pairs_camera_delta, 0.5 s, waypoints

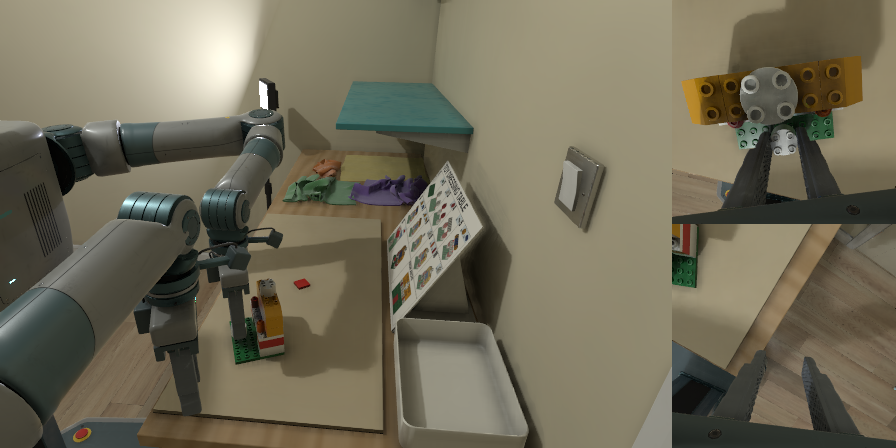R -204 233 582, -2 90 44, 32 42 -85, 44. L -198 207 840, -2 90 44, 32 42 -85, 30. Base. Camera 1384, 2 -90 -44

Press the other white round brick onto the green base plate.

R: position x=+0 y=+0 z=+0 rotation rx=-0.1 ry=+0.0 rz=+0.0 | L: position x=+0 y=+13 z=+5 grip=-9 | base forward=+0 left=+0 turn_left=+0.0
